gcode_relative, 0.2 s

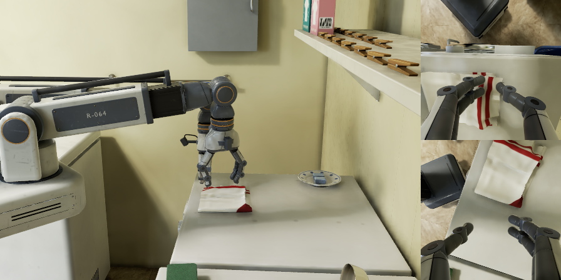R 471 -404 125, 6 7 -100, 95 -31 3, 60, tips 0 -39 145, 12 38 146, -12 38 147. L 580 -208 44, -8 -6 -99, 73 68 -10, 18, tips 0 17 145, 12 -18 147, -12 -18 147. Camera -296 -1256 575, 62 73 -28, 76 -65 -1

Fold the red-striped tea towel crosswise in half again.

T1 G91 G1 X0.0 Y0.0 Z0.0 A0.0 B0.0 C0.0 S60.4
T2 G91 G1 X1.0 Y-2.2 Z-3.8 A0.7 B-0.6 C0.0 S13.0
T2 M100 (thumb) 0.0 1.3 0.8
T2 M100 (index) 0.0 -1.0 0.9
T2 M100 (middle) 0.0 -1.0 0.9
